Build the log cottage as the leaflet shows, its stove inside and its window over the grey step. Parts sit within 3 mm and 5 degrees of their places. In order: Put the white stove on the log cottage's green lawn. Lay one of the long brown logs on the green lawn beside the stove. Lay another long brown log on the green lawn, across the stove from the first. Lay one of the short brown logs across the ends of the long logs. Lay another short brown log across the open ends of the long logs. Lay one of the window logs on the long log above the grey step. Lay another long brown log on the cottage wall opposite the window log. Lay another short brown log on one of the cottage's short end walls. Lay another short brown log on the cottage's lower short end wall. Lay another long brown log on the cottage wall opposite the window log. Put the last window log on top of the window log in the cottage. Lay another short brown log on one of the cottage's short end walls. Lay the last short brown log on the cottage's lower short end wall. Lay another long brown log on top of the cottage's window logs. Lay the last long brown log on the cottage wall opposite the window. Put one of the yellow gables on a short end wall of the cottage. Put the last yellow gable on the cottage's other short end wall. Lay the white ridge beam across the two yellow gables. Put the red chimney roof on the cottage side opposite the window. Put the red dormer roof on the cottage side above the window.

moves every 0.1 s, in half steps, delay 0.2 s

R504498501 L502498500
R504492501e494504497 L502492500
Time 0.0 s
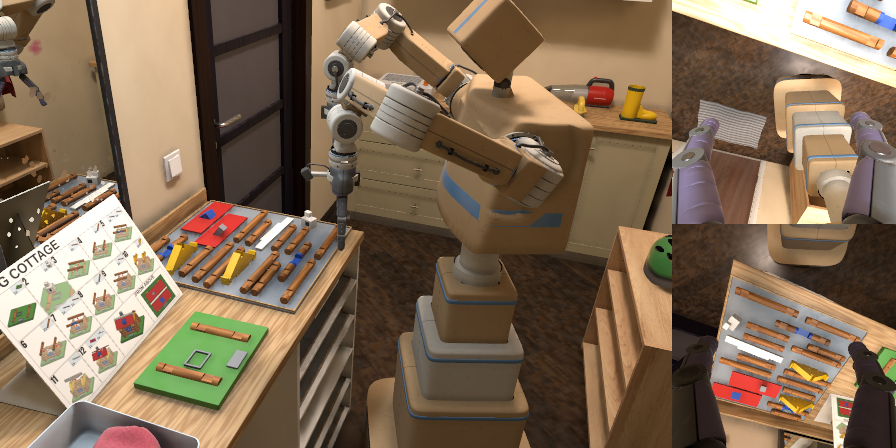C528 R501637596500600500501500400126t500426646i500574647e532561640 L505649520500600500499500600126t500575646i500426647e530571474

R502480500e490496498 L504480501e498486502
R502464500e494476497 L504462501e498470502
R504452501e501460496 L504450501e502458502
R504446501e503456494 L504446501e503454505
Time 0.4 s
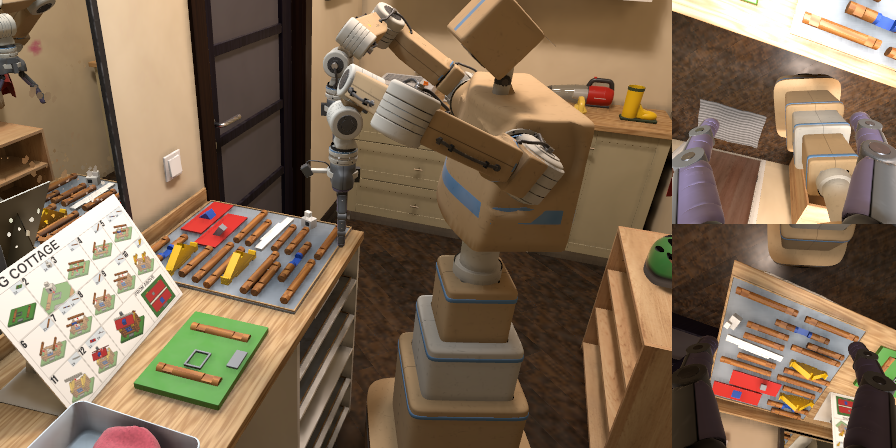C528 R501634596500600500501500400126t500426646i500574647e531560640 L505645520500600500499500600126t500575646i500426647e530569474

R504448501e501458494 L502450500e501456504
R502456500e499460494 L502456500e499460504
R502460500e499462496 L502460500e499462504
R502462500e498464498 L502462500e498464502
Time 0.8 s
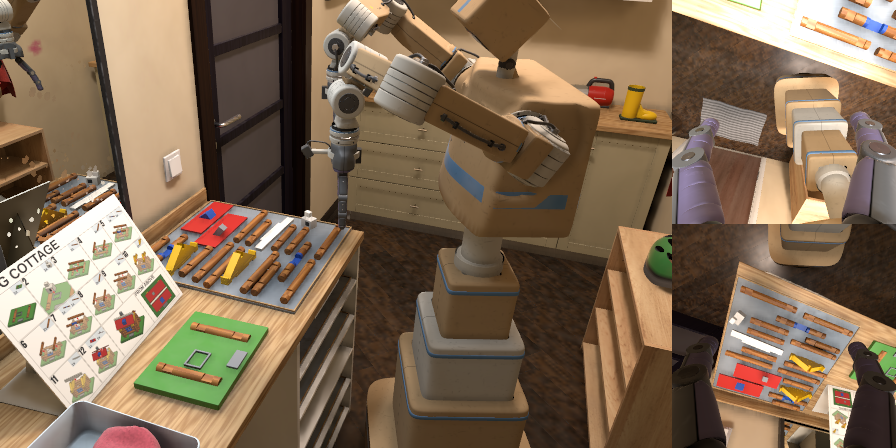C528 R501623596500600500501500400126t500426646i500574647e532551640 L505635520500600500499500600126t500575646i500426647e531560475

R504474501e494472499 L504474501e496472501
hold
hold
hold
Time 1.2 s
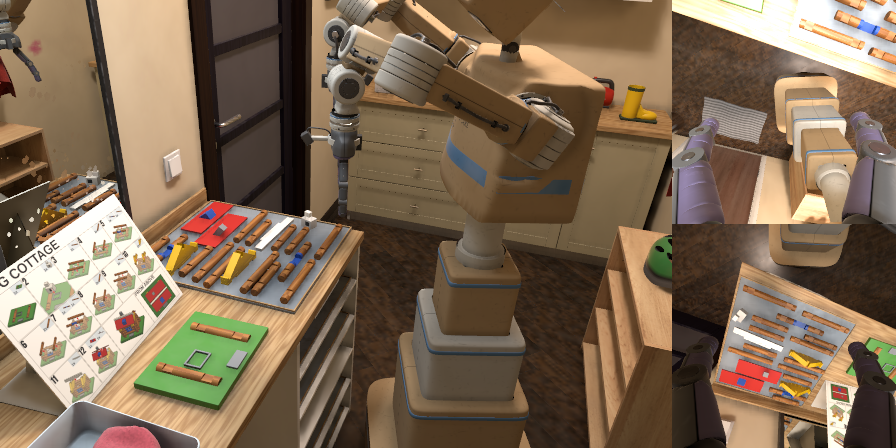C528 R501617596500600500501500400126t500426646i500574647e532543640 L505629520500600500499500600126t500575646i500426647e530552475

hold
hold
B501501502
B505506512
B510513528
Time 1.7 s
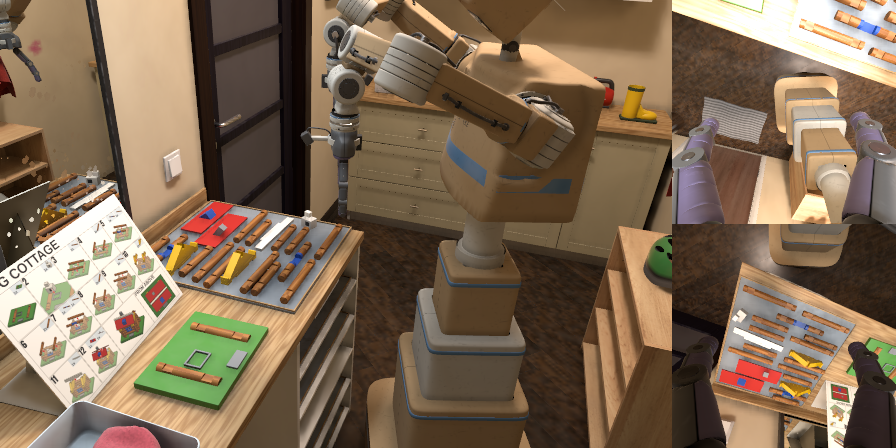C528 R501617596500600500501500400126t500426646i500574647e532543640 L505629520500600500499500600126t500575646i500426647e530552475

B515520543
B520526556
B523531564
B524533568
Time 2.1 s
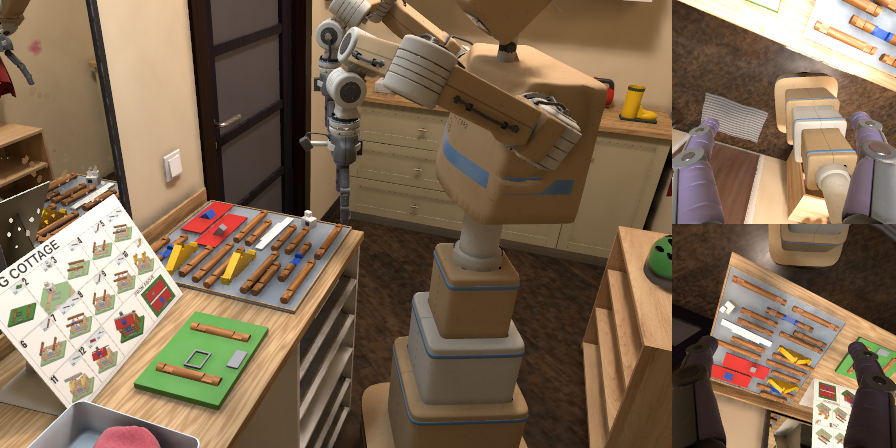C528 R495617584500600500509500400126t500426646i500574647e522543628 L505629509500600500491500600126t500575646i500426647e534552464

B524532567
B522530562
B519526554
B515519541
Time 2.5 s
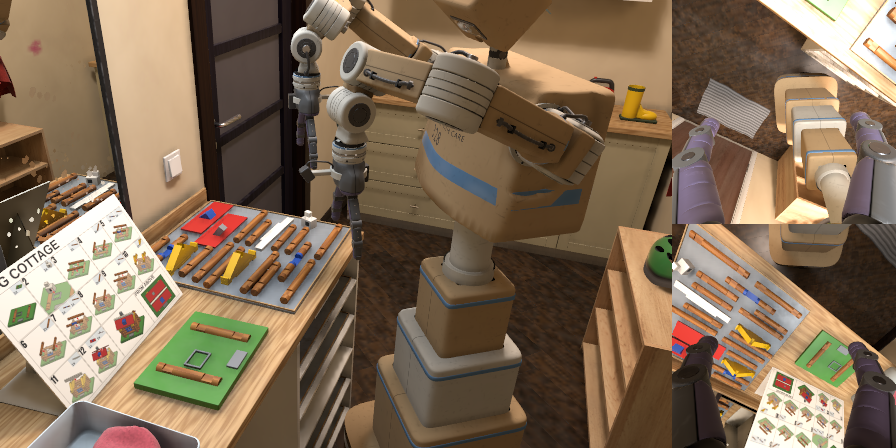C528 R483617548500600500528500404126t500426646i500574647e501543599 L507629476500600500471500596126t500575646i500426647e545552439

B510512526
B505506512
B506504513
B513507526
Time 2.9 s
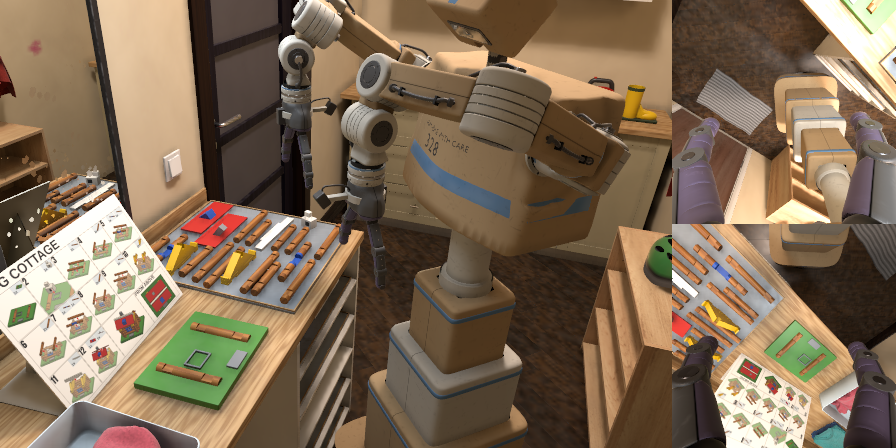C528 R480617524500600501540501408126t500426646i500574647e491543578 L513629456500600501460499591126t500575646i500426647e555551425

B521512541
R498500487 B527516553
B531519562
B533521566
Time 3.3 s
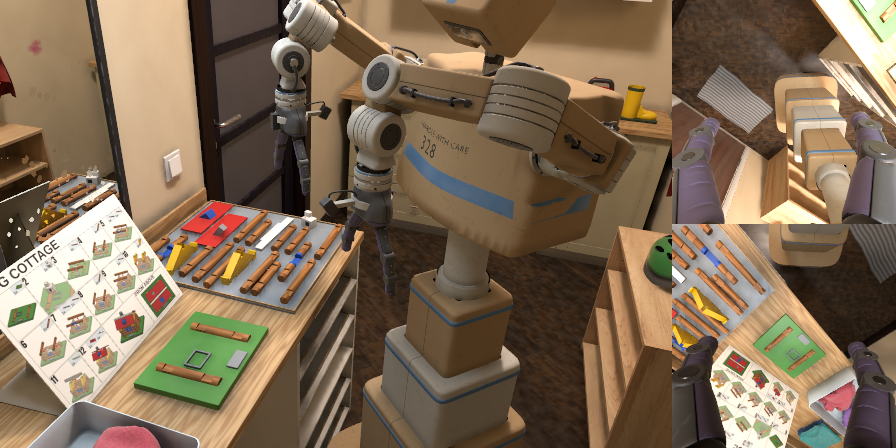C528 R477617513500600500547500412126t500426646i500574647e484543564 L516628448500600500453500588126t500575646i500426647e559552418

B534521567
B532519563
B526516552
B521513540
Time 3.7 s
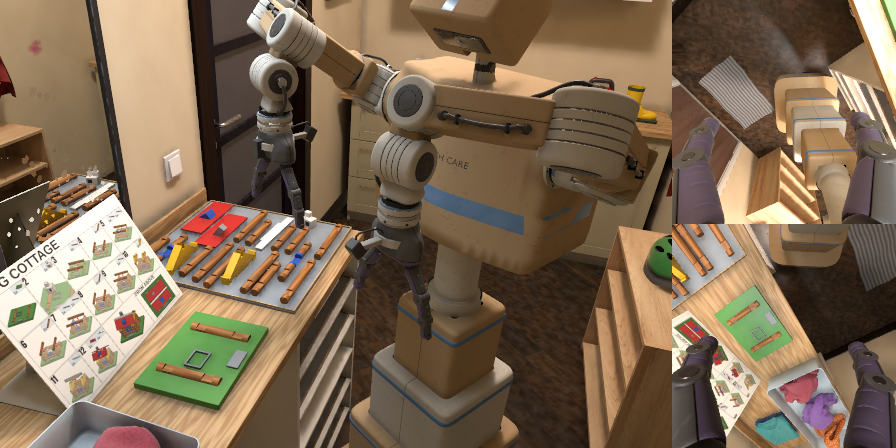C528 R474617477500600500564500423126t500426646i500574647e471543530 L525629421500600500436500577126t500575646i500426647e573551401

B514508526
hold
hold
hold
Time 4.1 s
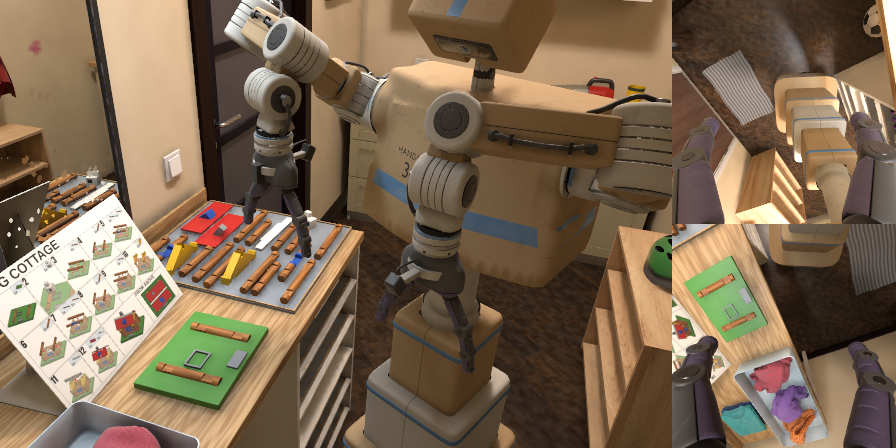C528 R477617455500600501573501431126t500426646i500574647e466542508 L533629405500600500427500569126t500575646i500426647e584551392

hold
hold
hold
hold
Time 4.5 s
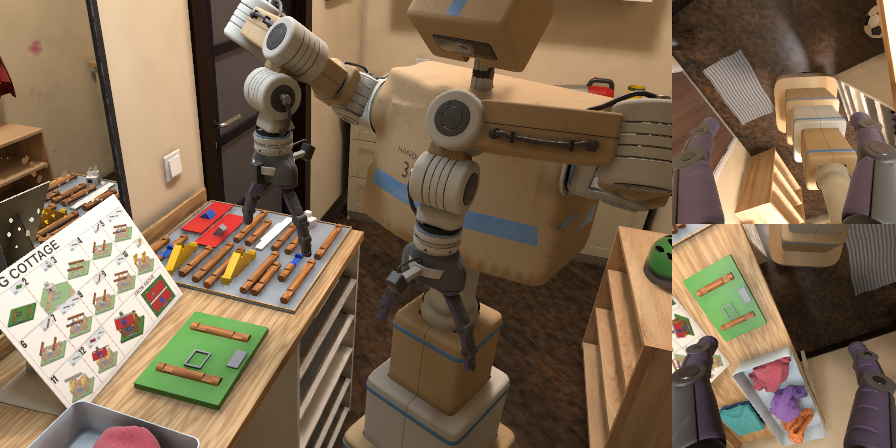C528 R476617455500600500573500432126t500426646i500574647e466543507 L533628406500600500427500568126t500575646i500426647e584551392

hold
R491508517t500508500i500492500e492500511
R478526530t500512500i500488500e481500525
R465554542t500511500i500489500e471504535
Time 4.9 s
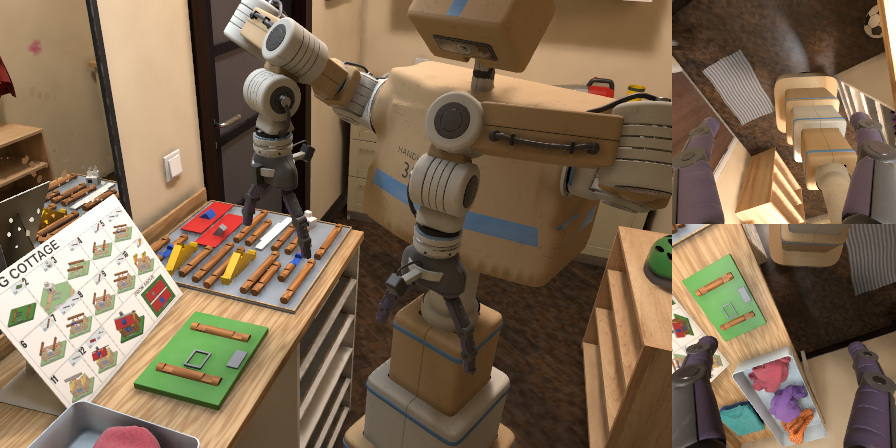C528 R476617455500600500573500432126t500426646i500574647e466543507 L533629405500600500427500568126t500575646i500426647e584551392

R460580551t500509499i500490499e464516538
R457594555500498500500t500506500i500489500e455536534
R459598553t500505500i500489500e448558529
R461598554t500506500i500488500
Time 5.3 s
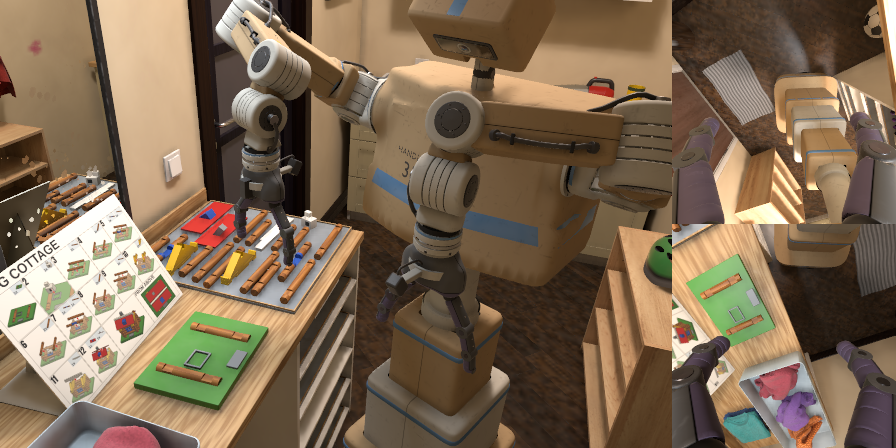C528 R469629463500600501573500432105t500439646i500560647e460544515 L533629405500600500427500568126t500575646i500426647e584552392

R463596554498498500500t500507500i500489500
R464594558t500508500i500489500
R467594565t500508500i500488500
R474588574t500508500i500490500e468566551
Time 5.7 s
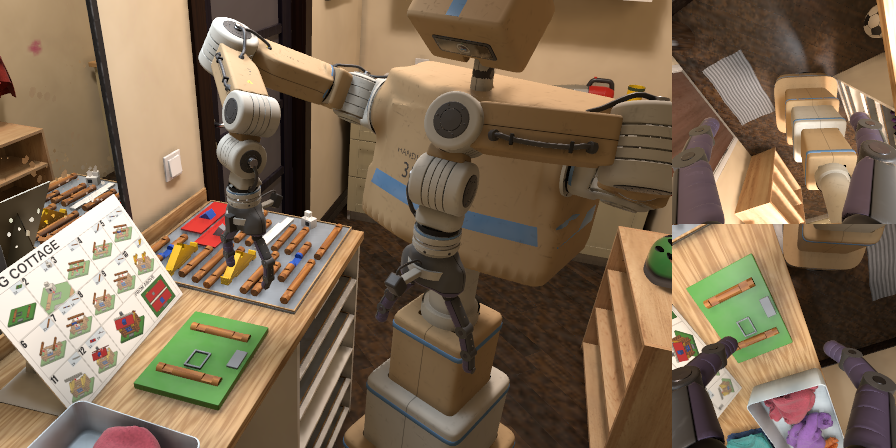C528 R460651474501600500574500433083t500447646i500546647e449557522 L533629405500600500427500568126t500575646i500426647e584552392

R480580584500498502500t500508500i500495500e472568562
R486572595t500508500i500497500e477574577
R495562601t500509500e485568589
R504550609t500507499i500486497e493556600
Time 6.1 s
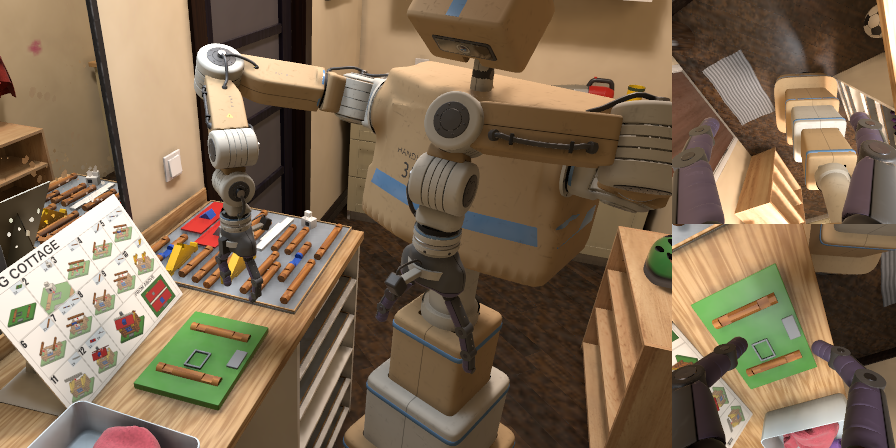C528 R453671490501600500575500433062t500457646i500535647e442571534 L533629405500600500427500568126t500575646i500426647e584552392

R509540612500498500500t500504500i500499500e506544609
R515530615
R523522616e530528618
R526510619e546518623
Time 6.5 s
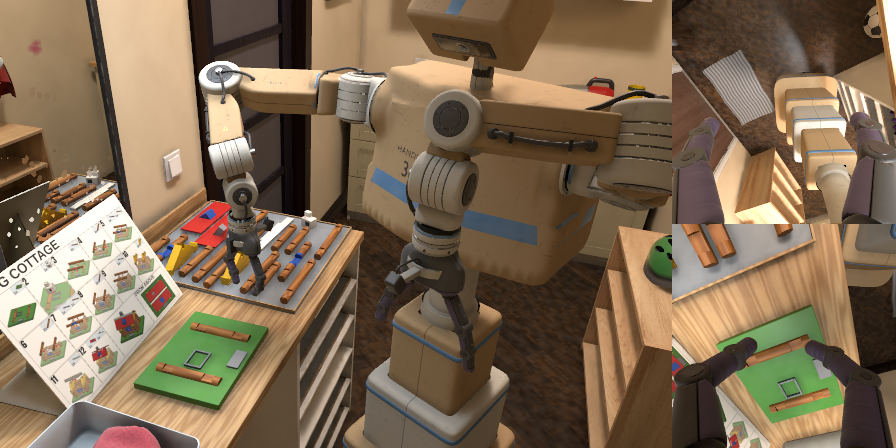C528 R453683513501600500575500434046t500465646i500528646e440583556 L533629406500600500427500568126t500575646i500426647e584551392

R528504619500498502500
R532500618
R533498614
R533498616502500500500
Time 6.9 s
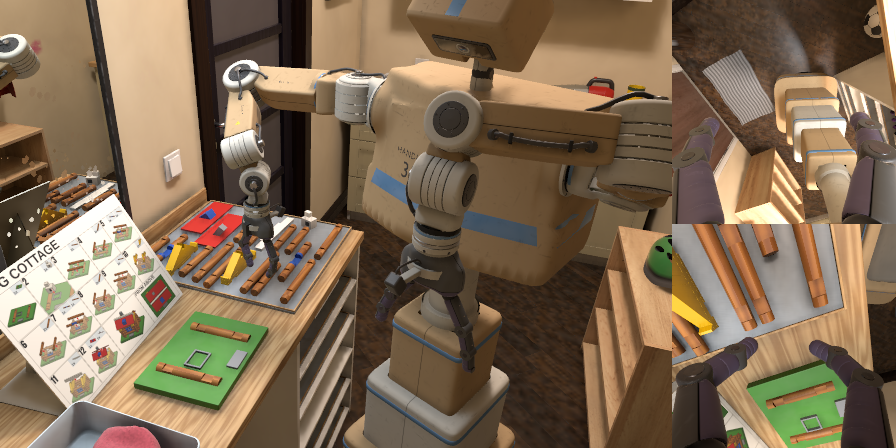C528 R458687539500600499576500435051t500466646i500533647e451588584 L533629406500600500427500568126t500575646i500426647e584552392

R533498616502498500500
R534498621
R534498619e631482562
R532498618e622484542
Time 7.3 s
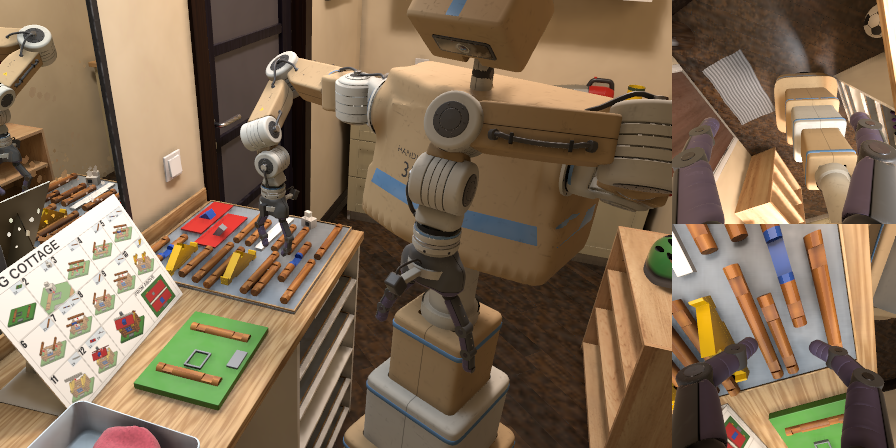C528 R464687564500600500576500435051t500466646i500533647e474586608 L533629406500600500427500568126t500575646i500426647e584552392

R533498616500498500500e605480524
R535498617e583466512
R535500615e545450500
R533502616502498500500e525454497
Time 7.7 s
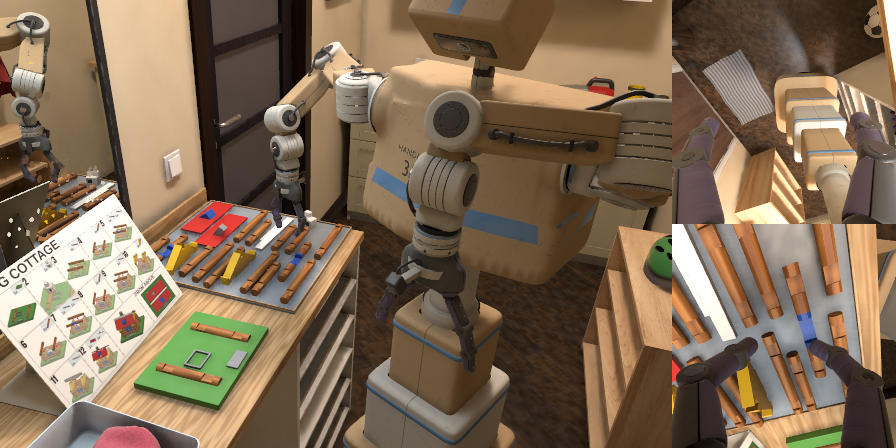C528 R471687591500600499577499436051t500466646i500533647e502582618 L533629406500600500427500568126t500575646i500426647e584551392

R532504620e519474497
R531510614e504488499
R530516608502498502500e500500500
R523518580
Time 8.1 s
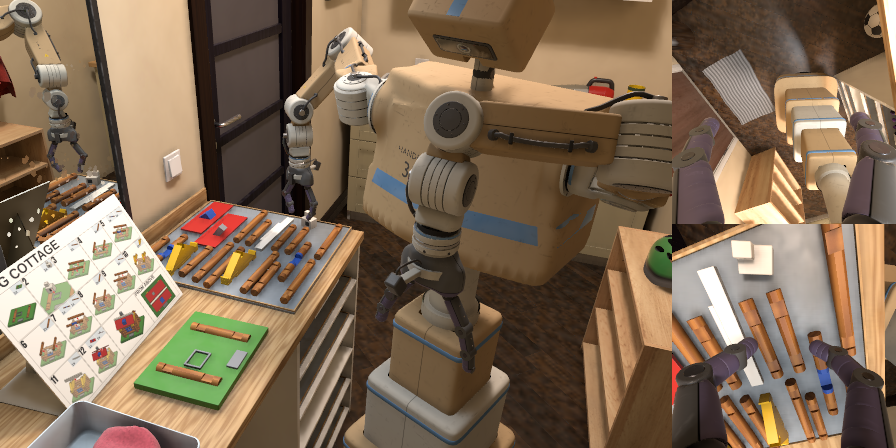C528 R477688616501600500578499437051t500466646i500533647e509573618 L533629406500600500427500568126t500575646i500426647e584552392

R515518548
R508512520
hold
hold
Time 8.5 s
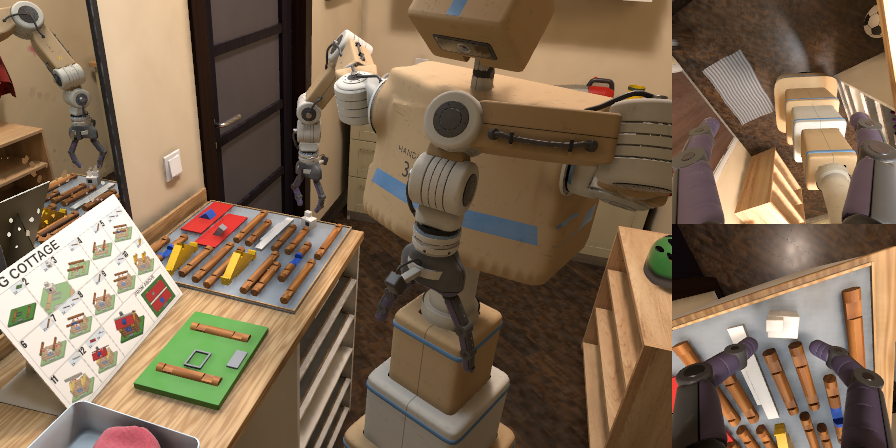C528 R482692634500600500578500438051t500466646i500533647e509575618 L533629406500600500427500568126t500575646i500426647e584552392

hold
hold
hold
R504496501
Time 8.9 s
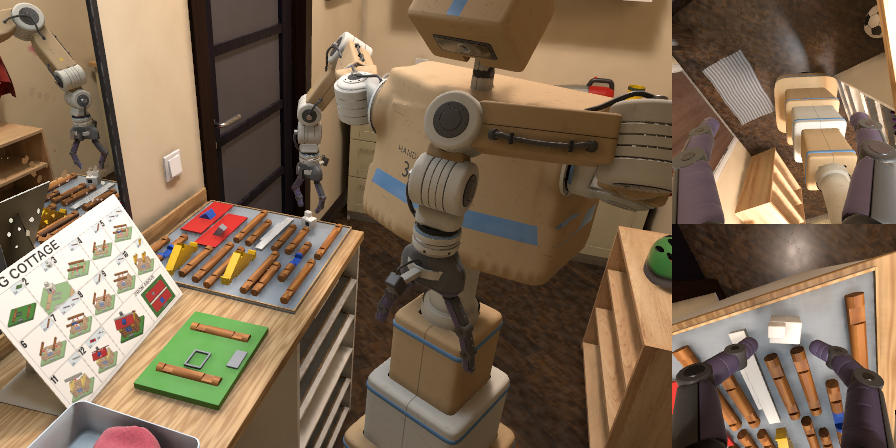C528 R482693634500600500578500438051t500466646i500533647e509576618 L533629406500600500427500568126t500575646i500426647e584552392

R504496499
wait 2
R502496500
hold
R502504498
R502518498
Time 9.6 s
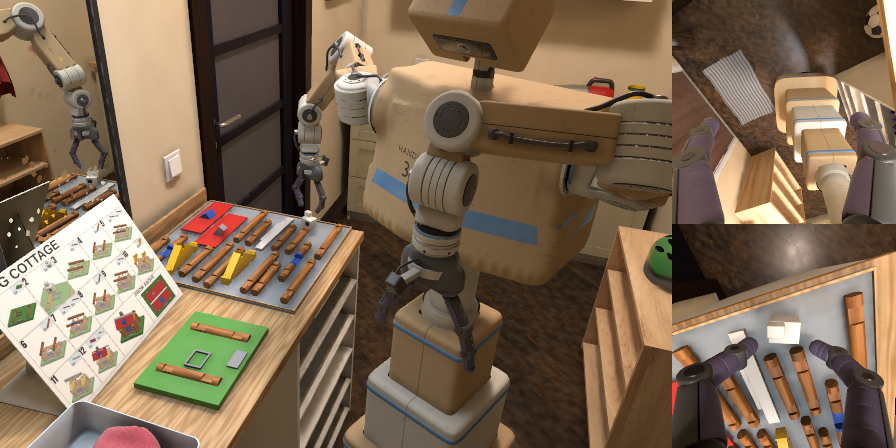C528 R482693634500600500578500438051t500466646i500533647e509576618 L533629406500600500427500568126t500575646i500426647e584552392

R500526498
R502528498
R502530500
R502530500
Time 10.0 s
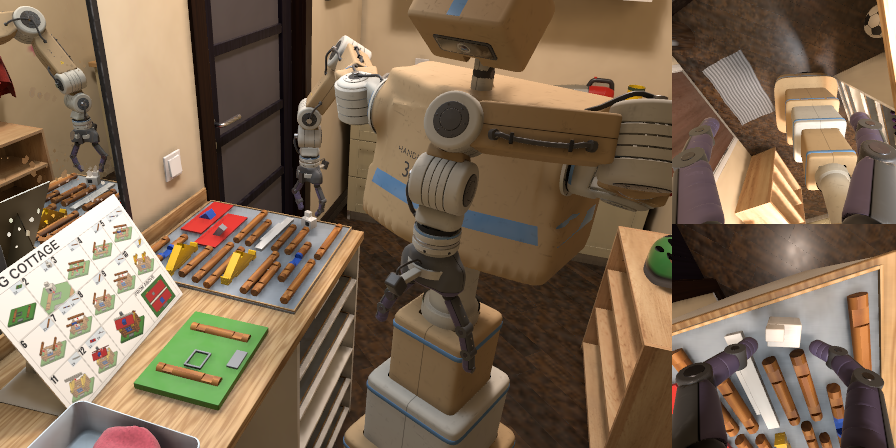C528 R482697634500600500578500438051t500466646i500533647e508579619 L533629406500600500427500568126t500575646i500426647e584552392

R502524500
R502514500
R504506499e502512500
Re508510502
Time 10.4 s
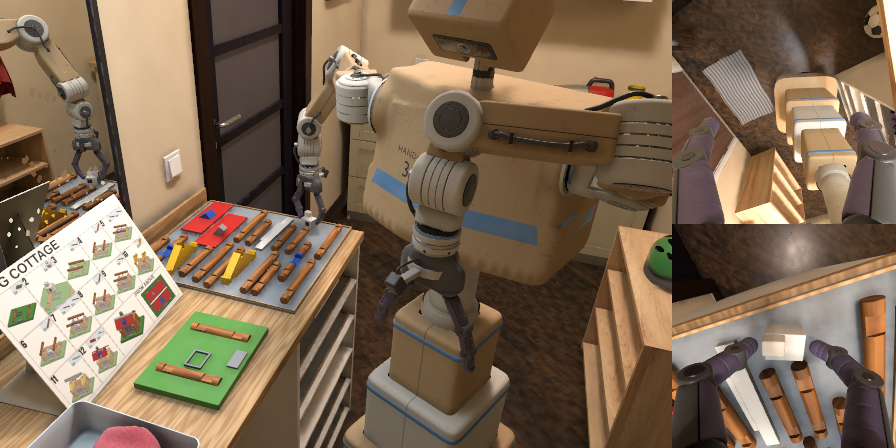C528 R482703634500600500578500438051t500466646i500533647e507585619 L533629406500600500427500568126t500575646i500426647e584552392

hold
hold
hold
R502498500t500505500i500495500
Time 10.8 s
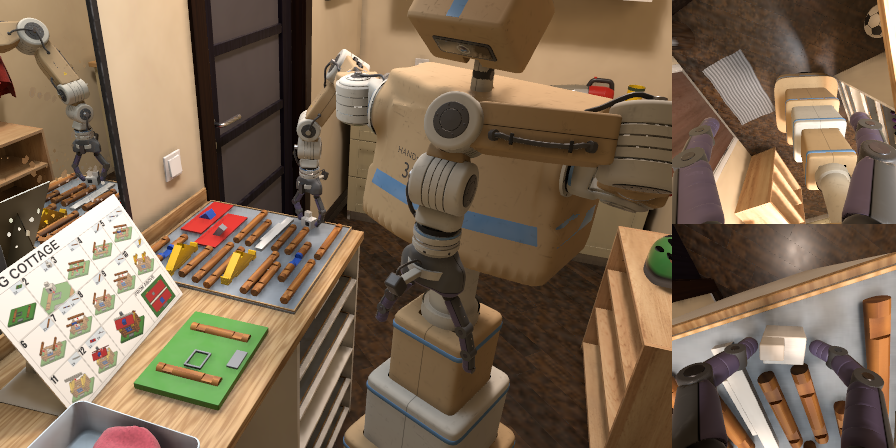C528 R482705634500600500578500438051t500466646i500533647e508587619 L533629406500600500427500568126t500575646i500426647e584552392

hold
Rt500505500i500495500
Rt500505500i500494500
Rt500505500i500494500
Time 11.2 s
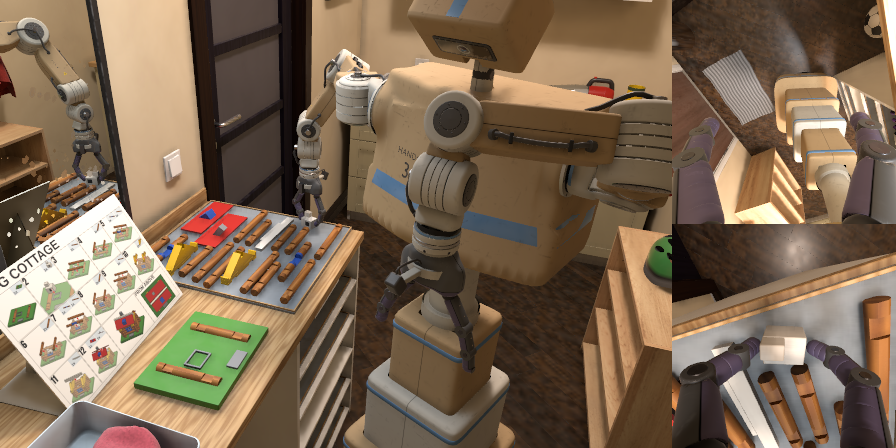C528 R482705634500600500578500438043t500470646i500530647e508587619 L533629406500600500427500568126t500575646i500426647e584552392

Rt500505500i500494500
Rt500507498i500489497
Rt500521492i500470487
Rt500533484i500454474
Rt500535482i500451470
Rt500535482i500451470
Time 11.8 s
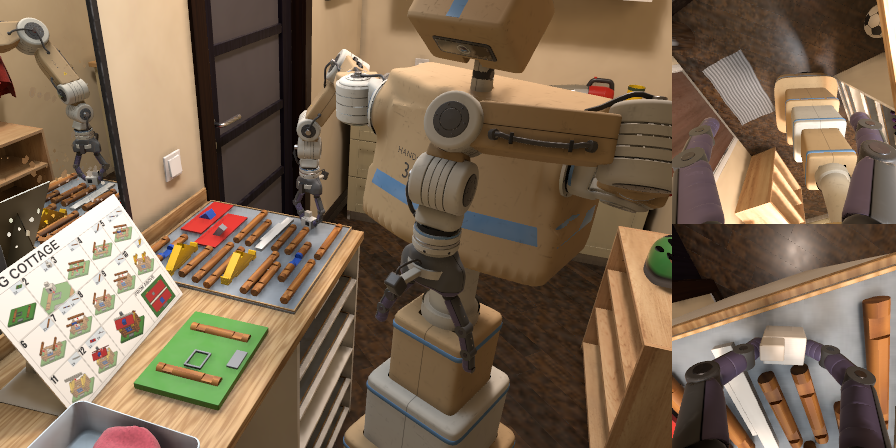C528 R482705634500600500578500438034t500475646i500525646e508587619 L533629406500600500427500568126t500575646i500426647e584552392

hold
Rt500534483
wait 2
R502490500
R502480500
R502468500
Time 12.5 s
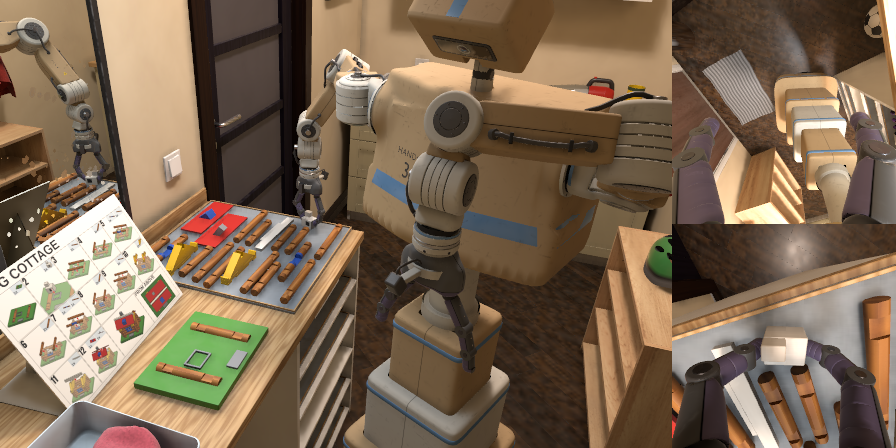C528 R482704634500600500578500438033t500476645i500525646e508587619 L533629406500600500427500568126t500575646i500426647e584552392

R502462498
R502474498
R502490500
hold
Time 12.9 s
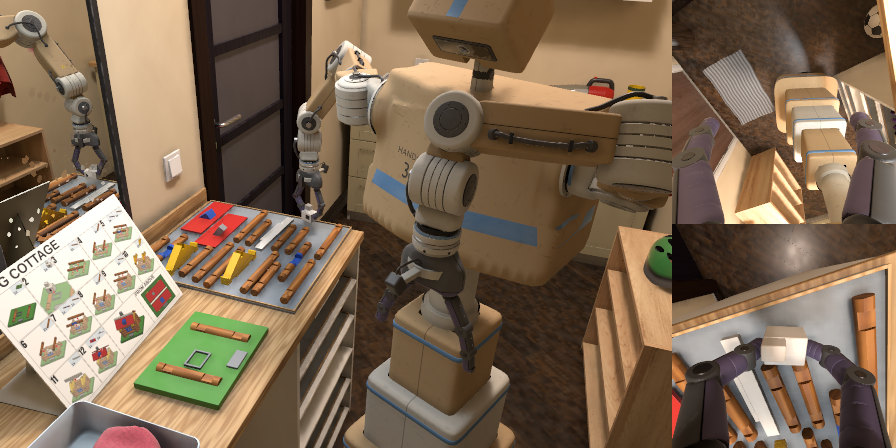C528 R482698634500600501578500438033t500476645i500525646e509581619 L533629406500600500427500568126t500575646i500426647e584552392

hold
R496480491498496500500
R486462479498490500500
R466456453498480500500
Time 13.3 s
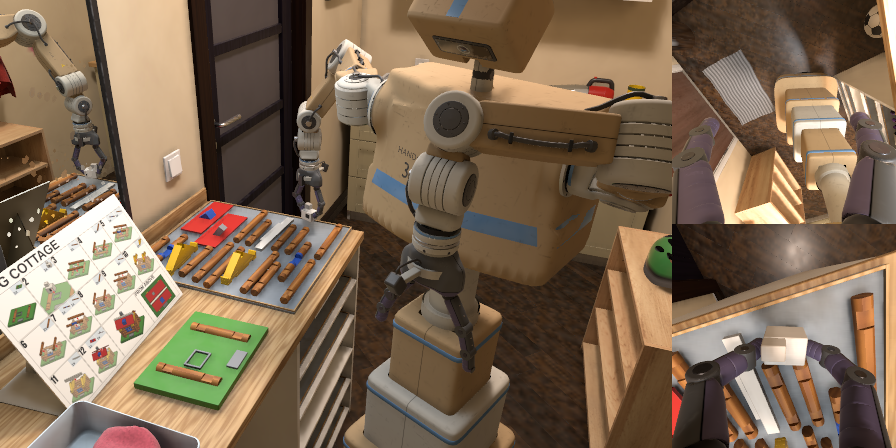C528 R482698634500600500578500438033t500476645i500525646e509581619 L533629406500600500427500568126t500575646i500426647e584552392

R447458427498470500500
R437468413498464500500
R432478408496462499500e443494491
R431486405496460497500
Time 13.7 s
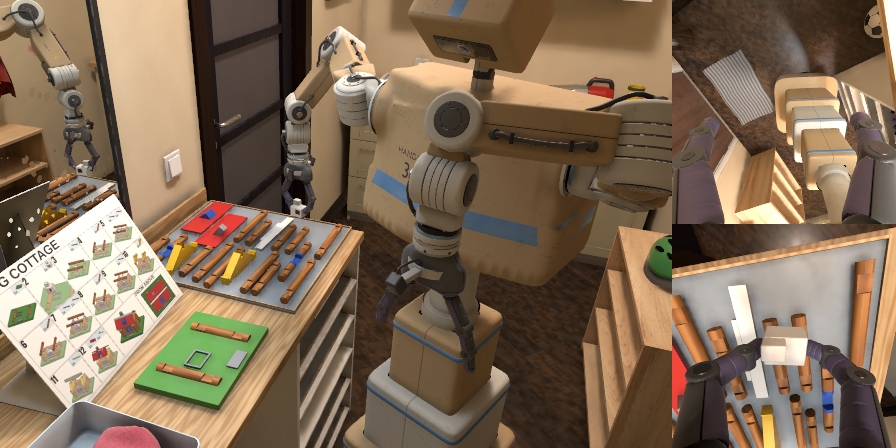C528 R473689622501600499588499452033t500476645i500525646e504573618 L533629406500600500427500568126t500575646i500426647e584552392

R433492406496460499500
R433494404496462499500
R433494404496462499500e428524474
R435496402496460499500
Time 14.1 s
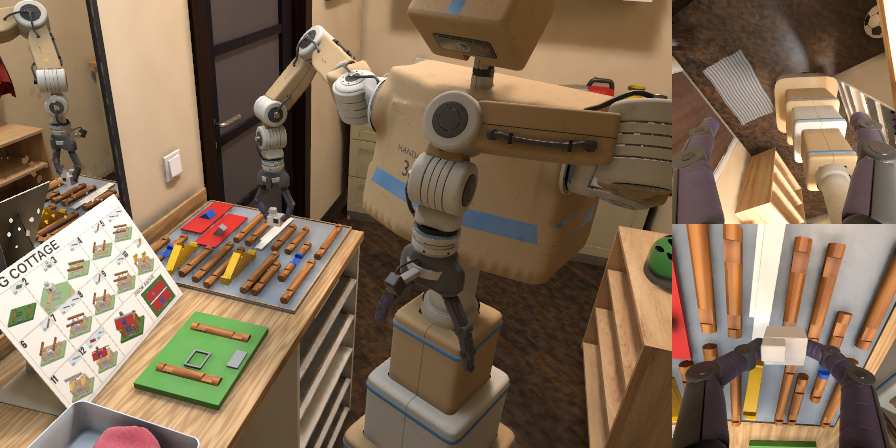C528 R458687601502600497598497481033t500476645i500525646e490572614 L533629406500600500427500568126t500575646i500426647e584552392

R438496397496460501500
R445496394496462501500
R449498393496462501500
R455498394496462501500
